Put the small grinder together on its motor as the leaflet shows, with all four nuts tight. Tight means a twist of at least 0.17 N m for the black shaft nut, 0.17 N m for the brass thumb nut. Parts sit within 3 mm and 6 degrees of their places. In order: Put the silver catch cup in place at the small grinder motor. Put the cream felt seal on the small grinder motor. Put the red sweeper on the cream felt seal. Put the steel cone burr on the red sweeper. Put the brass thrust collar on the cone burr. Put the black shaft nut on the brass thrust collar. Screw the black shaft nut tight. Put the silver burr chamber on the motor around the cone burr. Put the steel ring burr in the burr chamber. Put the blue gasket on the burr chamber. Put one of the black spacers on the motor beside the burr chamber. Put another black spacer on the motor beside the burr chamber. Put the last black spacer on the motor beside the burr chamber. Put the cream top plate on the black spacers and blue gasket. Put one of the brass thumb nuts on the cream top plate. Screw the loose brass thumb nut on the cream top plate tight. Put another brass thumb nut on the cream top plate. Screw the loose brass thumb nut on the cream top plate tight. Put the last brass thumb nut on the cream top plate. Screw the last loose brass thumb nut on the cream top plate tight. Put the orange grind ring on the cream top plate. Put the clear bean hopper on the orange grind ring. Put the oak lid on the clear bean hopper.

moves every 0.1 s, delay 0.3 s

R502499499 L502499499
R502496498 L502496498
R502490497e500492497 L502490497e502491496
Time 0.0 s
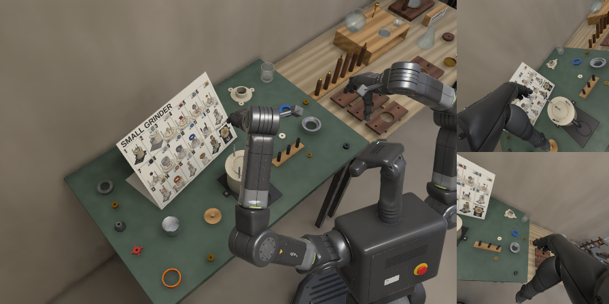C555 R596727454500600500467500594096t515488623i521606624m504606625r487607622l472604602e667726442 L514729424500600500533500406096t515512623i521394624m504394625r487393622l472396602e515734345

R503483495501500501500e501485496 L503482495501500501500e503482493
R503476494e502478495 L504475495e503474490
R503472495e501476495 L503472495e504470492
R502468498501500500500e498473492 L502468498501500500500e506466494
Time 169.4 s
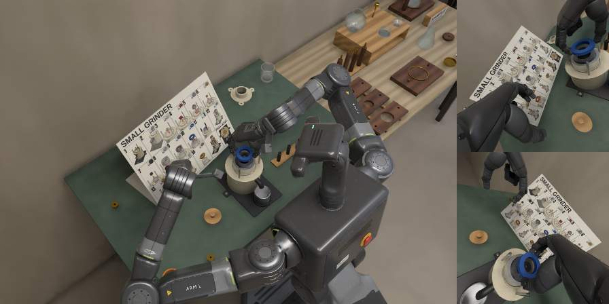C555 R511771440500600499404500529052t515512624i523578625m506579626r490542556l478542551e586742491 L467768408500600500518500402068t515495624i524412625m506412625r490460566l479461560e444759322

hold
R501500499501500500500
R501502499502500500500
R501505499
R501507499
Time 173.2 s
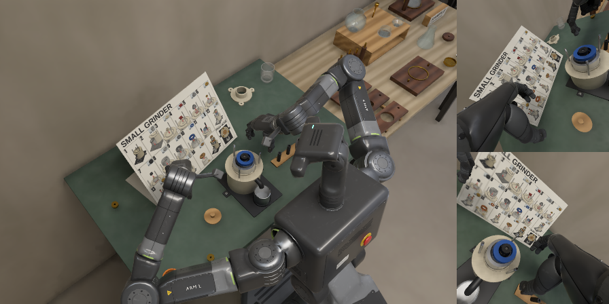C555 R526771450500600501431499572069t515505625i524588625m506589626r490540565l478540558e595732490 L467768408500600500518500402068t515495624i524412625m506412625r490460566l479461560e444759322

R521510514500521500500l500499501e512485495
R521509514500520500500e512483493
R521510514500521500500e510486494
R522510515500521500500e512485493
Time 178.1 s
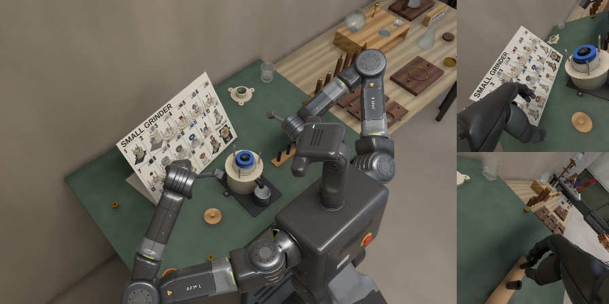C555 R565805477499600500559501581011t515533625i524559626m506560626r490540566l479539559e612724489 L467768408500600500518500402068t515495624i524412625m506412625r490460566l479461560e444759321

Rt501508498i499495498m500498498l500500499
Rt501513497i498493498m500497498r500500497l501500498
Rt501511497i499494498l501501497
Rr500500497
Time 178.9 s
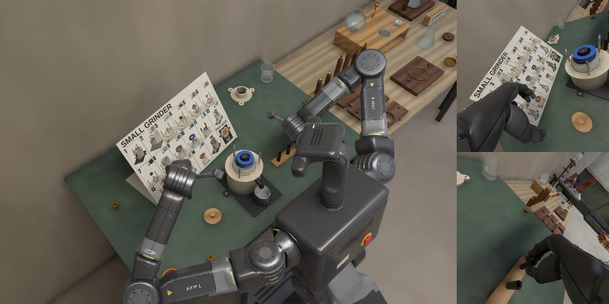C555 R565805477499600500559501581005t515536625i525556626m507556625r490540563l479540557e612724489 L467768408500600500518500402068t515495624i524412625m506412625r490460566l479461560e444759321

R492468491501494500500l500501498
R483464483500489500500
R476462478500485500500r500501498l500501498
R472464473500481500500e481467480
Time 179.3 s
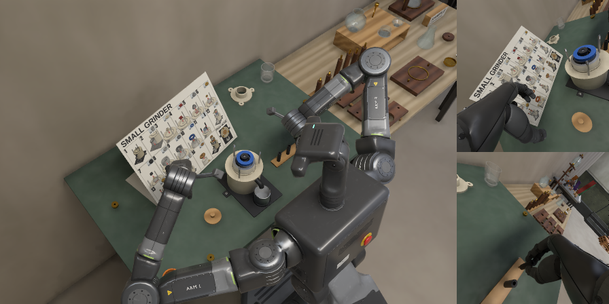C555 R564797476500600500556500583005t515536625i525556626m507556625r490540559l479540554e614722487 L467768408500600500518500402068t515495624i524412625m506412625r490460566l479461560e444759321

R471467472500480500500e481463475
R471468471500480500500t502511496i498493497m499495497r499502499l500501499e482468476
R471468472500481500500e483478481
R471469472499481500500e484484485
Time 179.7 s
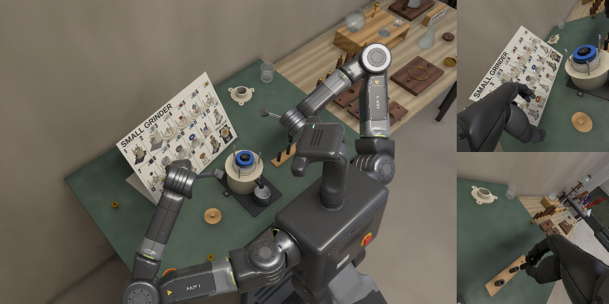C555 R554784468500600500538500592005t515536625i525556626m507556625r490541557l478541551e609712482 L467768408500600500518500402068t515495624i524412625m506412625r490460566l479461560e444759321

R470469473499480500500t502512496i497492497r500501499e485486485
R470468472500480500500
R472469472500481501500
R472469473500481501500
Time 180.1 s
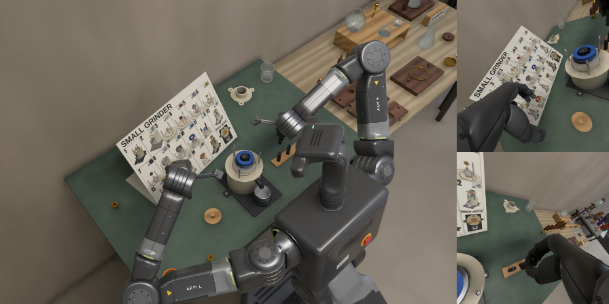C555 R544773458500600500516500599004t515537624i525555626m506555625r490542556l478542551e602702474 L467768407500600500518500402068t515495624i524412625m506412625r490460566l479461560e444759322

R474473474500482501500
R480488480500486500500
R488504488500491500500
R495510495
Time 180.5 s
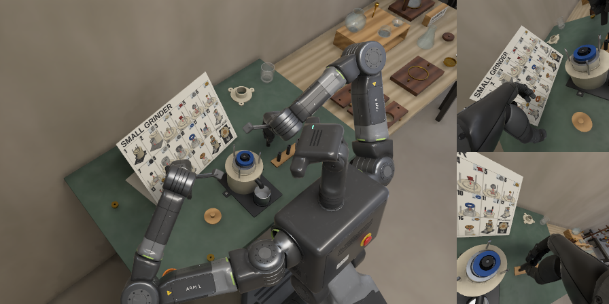C555 R530760446500600500487500599004t515537624i524556626m506555624r490543556l478542551e596697469 L467768407500600500518500402068t515495624i524412625m506412625r490460566l479461560e444759322

R499507498
R502502500499500501500
R502500500e502498499
hold
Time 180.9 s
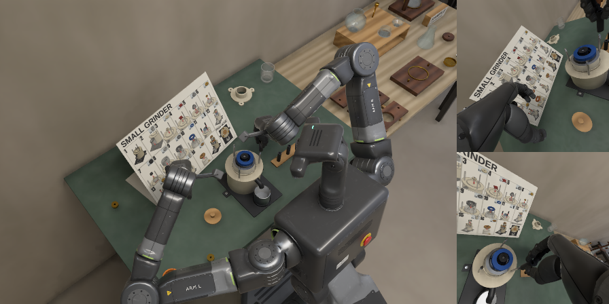C555 R525760442500600501476500597004t515537624i524556626m506555624r490543555l478542551e591697467 L467768408500600500518500402068t515495624i524412625m506412625r490460566l479461560e444759322

hold
hold
Rt501512496m500496499
hold
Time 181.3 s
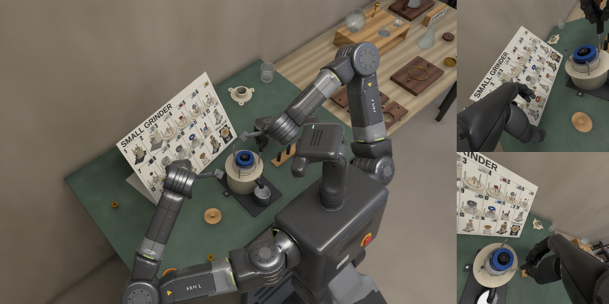C555 R525761441500600500476500597004t515537624i524556626m506555624r490543555l478542551e591697467 L467768407500600500518500402068t515495624i524412625m506412625r490460566l479461560e444759322

hold
hold
hold
R502499500
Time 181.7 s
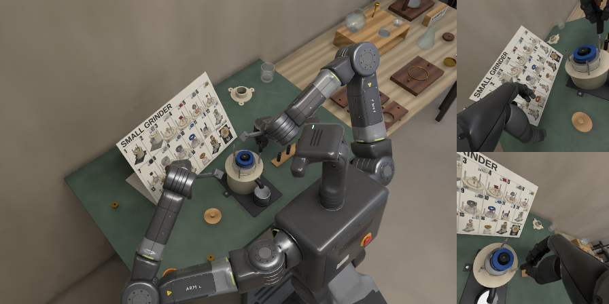C555 R525761442500600500476500597004t514537624i524556626m506555625r490543555l478542551e591697467 L467768408500600500518500402068t515495624i524412625m506412625r490460566l479461560e444759322

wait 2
R501501500502500500500
R501503500503500500500
R501505500
R501508500
R501513500
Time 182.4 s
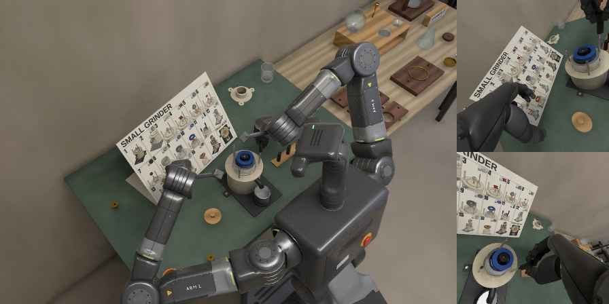C555 R525761442500600501476499597004t514537624i524556626m506556625r490543555l478542551e591697467 L467768408500600500518500402068t515495624i524412625m506412625r490460566l479461560e444759322

R501518500
R501521500
R502523499
R502523499
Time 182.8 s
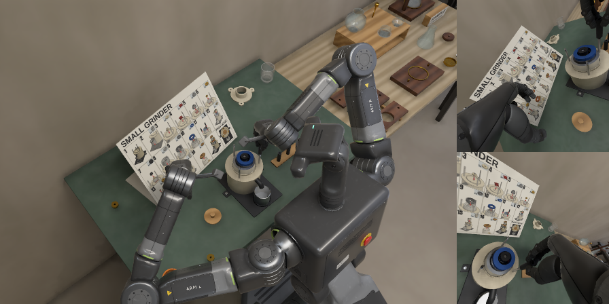C555 R525765442500600502476498597004t514537624i524556626m506556625r490543555l478542551e589697467 L467768407500600500518500402068t515495624i524412625m506412625r490460566l479461560e444759322

R502523500
R501518500
R501513500e493502499
R501507500
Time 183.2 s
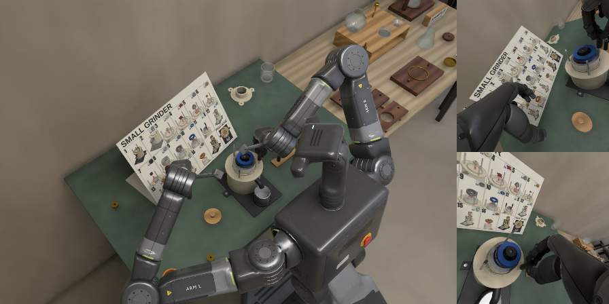C555 R525773442500600502476498597004t514537624i524556626m506556625r490543555l478542551e585700468 L467768408500600500518500402068t515495624i524412625m506412625r490460566l479461560e444759322

hold
hold
hold
Rt501508498i499494498m500497498
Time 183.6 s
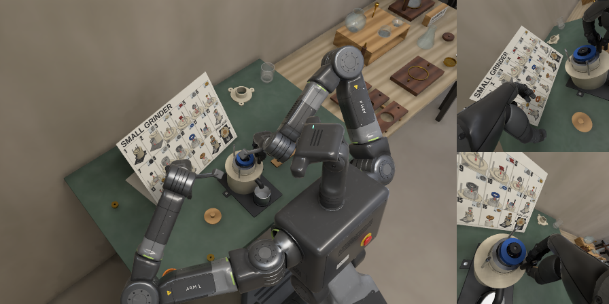C555 R525779442500600502476498597004t514537624i524556626m506555625r490543555l478542551e582701468 L467768408500600500518500402068t515495624i524412625m506412625r490460566l479461560e444759322

R502499500500499500500t500503499i500498499m500499499
Rt500499500i500501500m500501500
R501498500t500499500i500502500m500501500
R501490500t500498500i499502500m500502500
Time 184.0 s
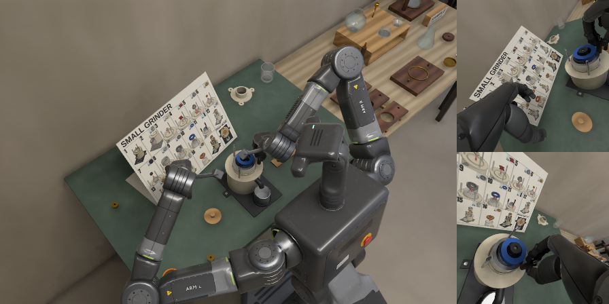C555 R525780442500600502476498597005t514536624i524556626m506555625r490543555l478542551e582702468 L467768408500600500518500402068t515495624i524412625m506412625r490460566l479461560e444759322

R501481500t500498500i499502500m500503500
R502473500t500495500i499507500m500507500r500499501l500499501
R502471500499501500500t501494500i500507500m500507500r500499502
R502472500t501496500r500500505l500499504
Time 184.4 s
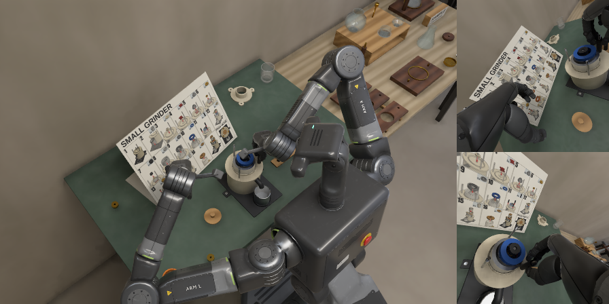C555 R525778442500600502475498597009t514534624i524558626m506557625r490543555l478542551e582701468 L467768408500600500518500402068t515495624i524412625m506412625r490460566l479461560e444759322

R501476500498500500500r500499504l501499504
R501485501m501501500r500499507l501499506
Ri500500499
R502498500r500499505l501499504
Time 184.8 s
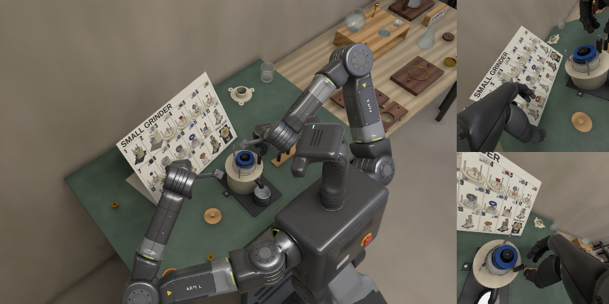C555 R525767442500600501476499597021t515529624i524565626m506565625r490542559l478540553e587699468 L467768407500600500518500402068t515495624i524412625m506412625r490460566l479461560e444759322

Rr500500502l500500502
Rr500500501l500500501
R501496499e497503503 L502495499
R502488499e493508511 L502487499e501496503
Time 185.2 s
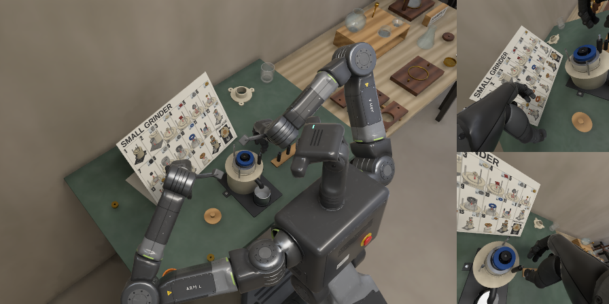C555 R525765442500600500475500597022t515529624i524565625m507565625r490540565l479539559e589698468 L467768408500600500518500402068t515495624i524412625m506412625r490460566l479461560e444759322

R502479499501501501500e490509516 L503478499501500501500e503492505
R502474500e490507515 L503473500e504488507
R502474500e491505512 L502473500e504487507
R501479500e492505510 L501478501e504488506
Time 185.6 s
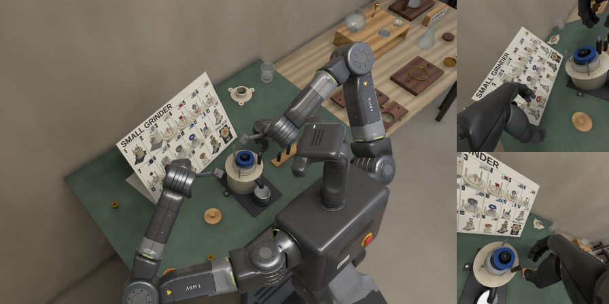C555 R525762441500600500475500597022t515529624i524565625m507565625r490540566l478539559e588699470 L467765407500600500518500402068t515495624i524412625m506412625r490460566l479461560e444758322

R500487501499500499500e492507508 L500487501499500499500e504492503
R500496502e493510507 L500496501e503499502
Re495510505
hold
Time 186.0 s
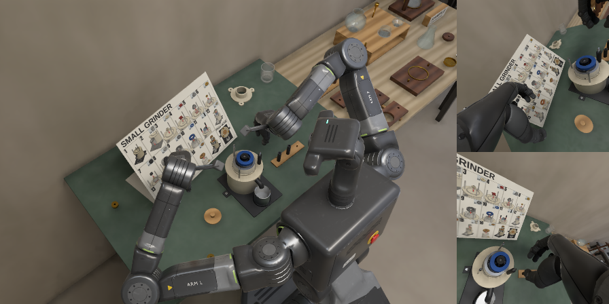C555 R526753441499600501476499597022t515529624i524565625m507565625r490540566l478539559e585701474 L467756407499600501518501402068t515495624i524412625m506412625r490460566l479461560e445753325

hold
hold
R510509507500504501500t500498500i500502500m500502500e511494501
R518522515500508501500e522488502
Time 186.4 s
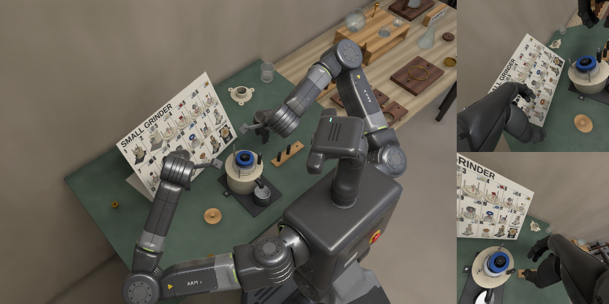C555 R525752442500600500476500597022t515529624i524565625m507565625r490540566l478539559e583705476 L467756408500600500518500402068t515495624i524412625m506412625r490460566l479461560e446753325

R527533524500512500500e529485502
R532537527500514500500e529485500
R534539529500516500500e527492503 L501499500
R534540529500517500500e522506509
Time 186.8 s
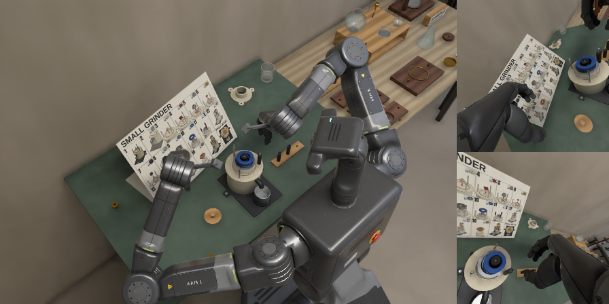C555 R529758446499600500483500598025t515527624i524567625m507567625r490540566l478539559e587703477 L467756407500600500518500402068t515495624i524412625m506412625r490460566l479461560e446753325

R533540530500516500500e519520515
R533541530500516500500e520526518
R533540529500516500500e520526516
R531539526500515500500e518525513
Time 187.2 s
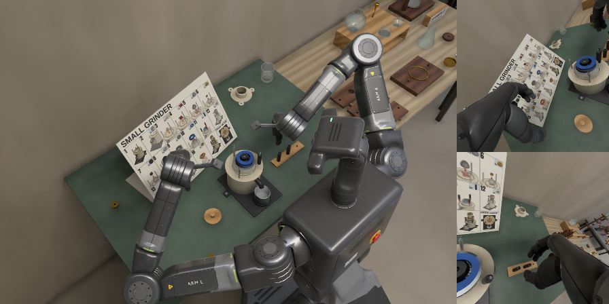C555 R540772455499600500501500600026t515527624i524567625m507567625r490540566l478539559e597700478 L467756407500600500518500402068t515495624i524412625m506412625r490460566l479461560e446753325

R522536519500510500500
R512531510501505500500
R504520503501502500500
R501510500
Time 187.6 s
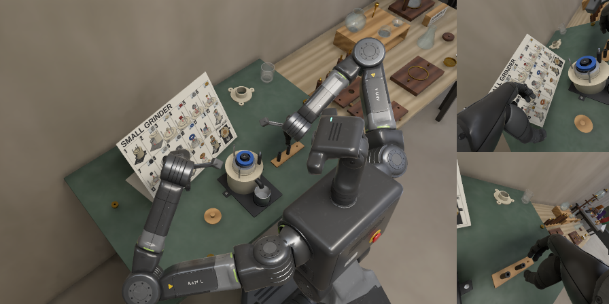C555 R554790468499600500524501597026t515527624i524567625m507567625r490540566l478539559e605710485 L467756408500600500518500402068t515495624i524412625m506412625r490460566l479461560e446753325

hold
R501500500
hold
hold
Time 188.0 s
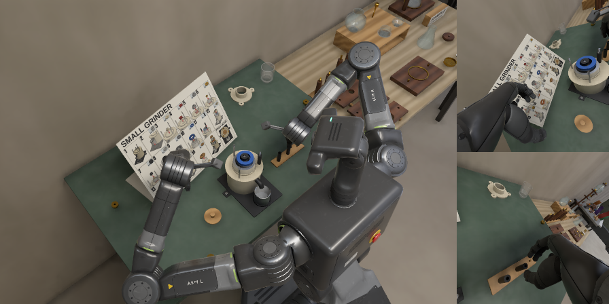C555 R555797469499600500527500596026t515527624i524567625m507567625r490540566l478539559e605716487 L467756408500600500518500402068t515495624i524412625m506412625r490460566l479461560e446753325

hold
R502509499
R502517500
R502520500
R501515500
R501509499500500500500
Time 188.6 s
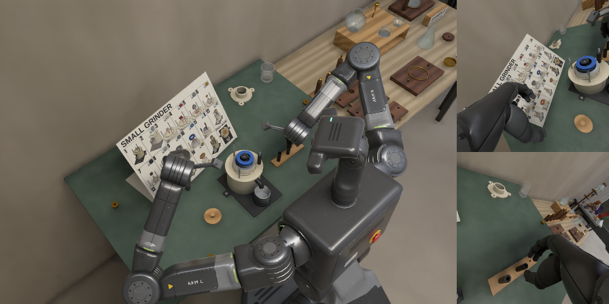C555 R555798469499600500527500596026t515527624i524567625m507567625r490540566l478539559e605717487 L467756408500600500518500402068t515495624i524412625m506412625r490460566l479461560e446753325

hold
R501500500
hold
hold
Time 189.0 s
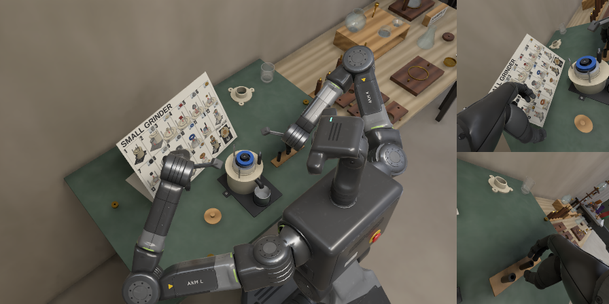C555 R555805469500600500527500596026t515527624i524567625m507567625r490540566l478539559e602721488 L467756408500600500518500402068t515495624i524412625m506412625r490460566l479461560e446753325

hold
Rt500506500i500496500m500495500
hold
Rm500495500
Rt500505500i500496500m500495500
Rt500504500m500495500
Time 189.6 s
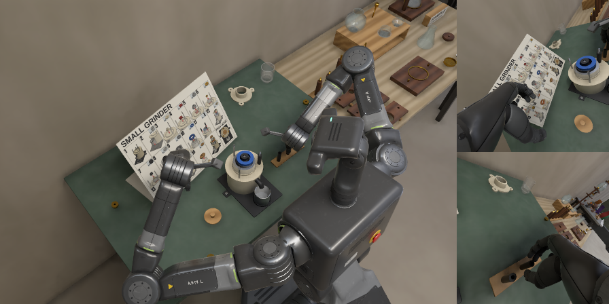C555 R555805470500600500527500596024t515528624i524566625m507566625r490540566l478539559e602721488 L467756408500600500518500402068t515495624i524412625m506412625r490460566l479461560e446753325

Rt500504500i500496500m500495500
Rt500505500i500496500m500495500
Rt500501500i500496500m500495500
Rt500502499i499500500m500499499
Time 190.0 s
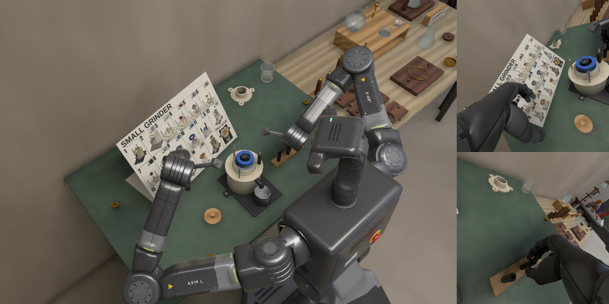C555 R555805470500600500527500596011t515534625i524561625m507559625r490540566l478539559e602721488 L467756408500600500518500402068t515495624i524412625m506412625r490460566l479461560e446753325

Rt501507497i499499499m499498498r500500499
Rt501513496i499497499m499497498r500500497l501500497
Rt501512496i500495498m499495498
Ri499494498r500500497
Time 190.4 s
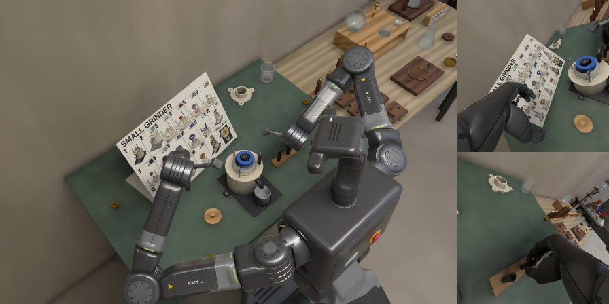C555 R555805470500600500527500596008t515535625i523559625m507556625r490540566l478539559e602721488 L467756408500600500518500402068t515495624i524412625m506412625r490460566l479461560e446753325

R501498499i499492497r500500497l501500498
R500489499l500500498
R498479498r500500497l500500498
R491470496l500500498
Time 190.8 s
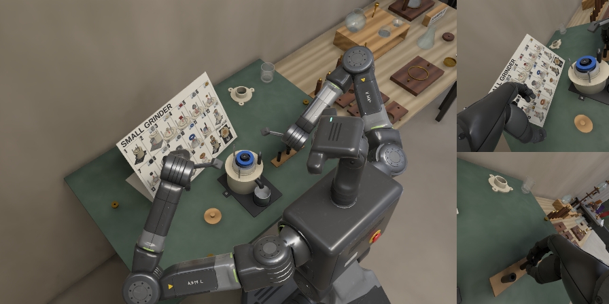C555 R555805470500600500527500596004t515538624i524560625m506555625r490540562l479539556e602721488 L467756408500600500518500402068t515495624i524412625m506412625r490460566l479461560e446753325

R482467492500501500500i498494498r500501497l500501498e488478491
R470463488500502500500e476474487
R462461484500502500500
R458461482500502500500i499493498r500501498l500501498e464472478
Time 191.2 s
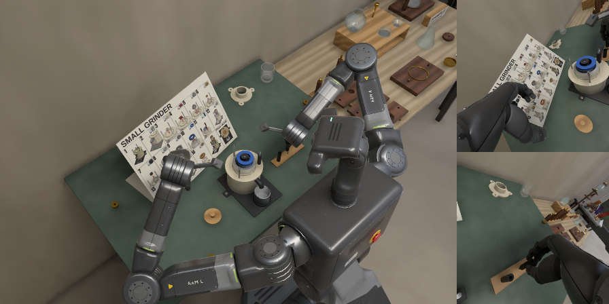C555 R553797469500600500527500596004t515538624i524560625m506555625r490540559l479539554e603717487 L467756408500600500518500402068t515495624i524412625m506412625r490460566l479461560e446753325

R456462481500502500500e464468473
R456462481500502500500e466470471
R455462481499502500500r499501499l500501500e468469466
R456462482500502501500e469475466
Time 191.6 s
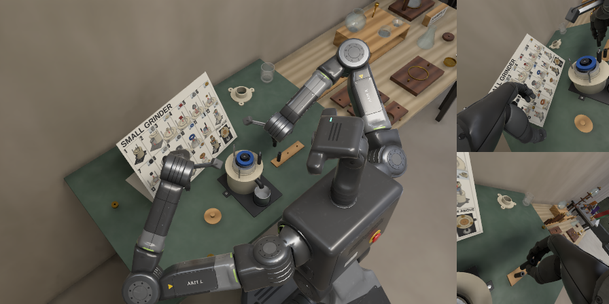C555 R538783463500600500530500595004t515538624i524560625m506554625r490542557l478541552e592707481 L467756408500600500518500402068t515495624i524412625m506412625r490460566l479461560e446753325

R456462482500502501500e470481468
R457463482500502501500
R459467483500502500500
R468483487t500509497m500498499r500501500
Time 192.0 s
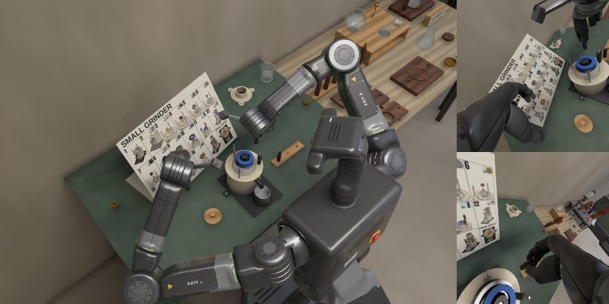C555 R522770456500600500532500595004t515538624i524560625m506554625r490542556l478542551e579696468 L467756407500600500518500402068t515495624i524412625m506412625r490460566l479461560e446753325

R480500491500501501500
R491508496
R498506499
hold
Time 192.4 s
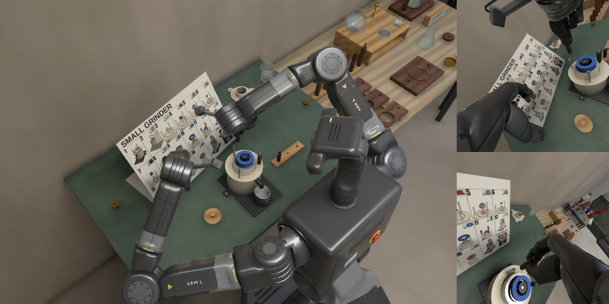C555 R505758449501600500535500594004t515538624i524560625m506554625r490543556l478542551e567693458 L466756407500600500518500402068t515495624i524412625m506412625r490460566l479461560e446753325

R502500500
hold
hold
hold
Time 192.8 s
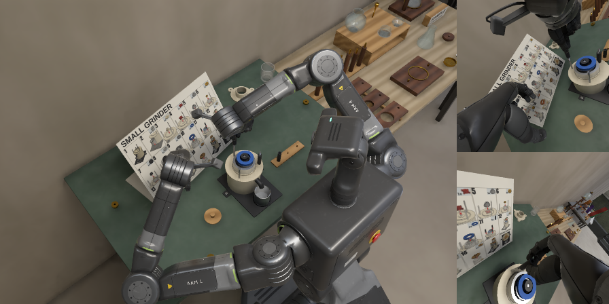C555 R504761449500600500535500594004t514538624i524560625m506555625r490543556l478542551e564695457 L467756408500600500518500402068t515495624i524412625m506412625r490460566l479461560e446753326

R501500499504500500500i498492497
R501502497508500499500e491502492
R500504497508500499500e489507495
R500507498505500500500e491511501
R501511500e493515507
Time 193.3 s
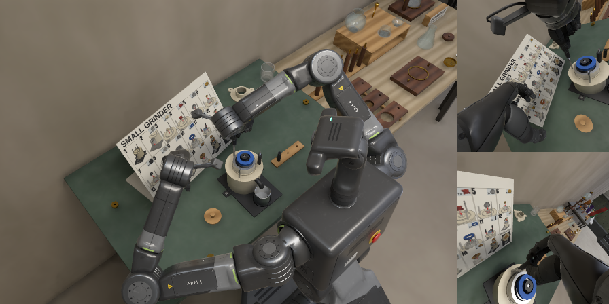C555 R504761449500600502535499594004t514538624i524560625m506555625r490543556l478542551e564695457 L467756408500600500518500402068t515495624i524412625m506412625r490460566l479461560e446753325

R502516500e493522512
R502520500e491527513
R502524500e491528512
R501525500e491524508
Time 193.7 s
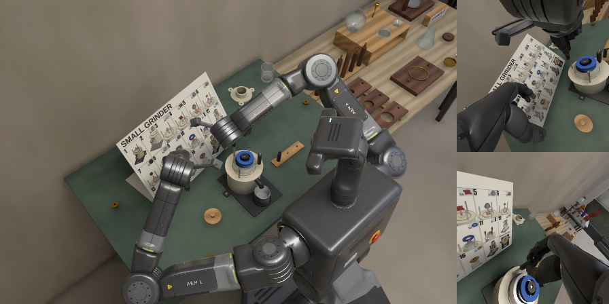C555 R503764448500600509535491593004t514538624i523559625m506555625r490543556l478542551e561698456 L467756407500600500518500402068t515495624i524412625m506412625r490460566l479461560e446753326

R502525500e493523508
R502521499e493522506
R502516500e495520506
R501508500
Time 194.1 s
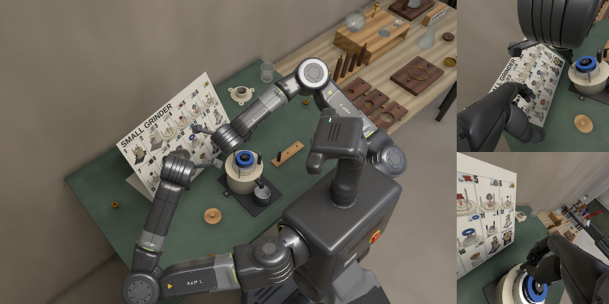C555 R503773449500600509535491593004t514538624i523559625m506555625r490543556l478542551e558708461 L467756408500600500518500402068t515495624i524412625m506412625r490460566l479461560e446753326

R501503500
hold
hold
hold
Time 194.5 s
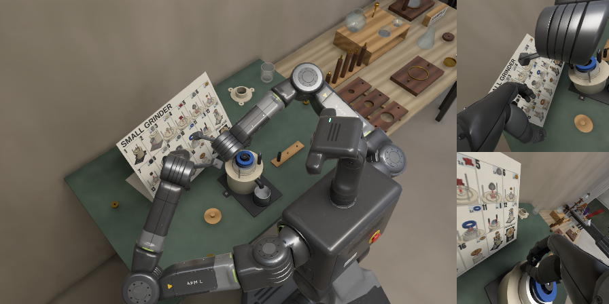C555 R503780449500600509535491593004t514538624i523560625m506555625r490543556l478542551e556715464 L467756408500600500518500402068t515495624i524412625m506412625r490460566l479461560e446753326

Rt501506498i499494498
R501499500500499500500t500502500i500498500m500499500
Rt500499500i500501500m500501500
R501497500t500499500i500501500m500502500
R502486500t500498500i500502500m500502500e503487496
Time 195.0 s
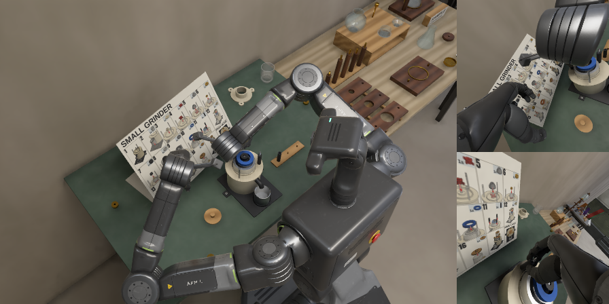C555 R503780448500600509535491593004t514538624i523560625m506555625r490543556l478542551e556715464 L467756407500600500518500402068t515495624i524412625m506412625r490460566l479461560e446753326

R503474500500501500500t500498500i500502500m500503500e506475492
R510470502500507501500t500494500i500505500m500508500r500499501l500499501e510469491
R518476505499512501500t501494500i500504500r500500503l500500503e514470494
R525488508498517501500i500502500r500499504l500499504e515477498
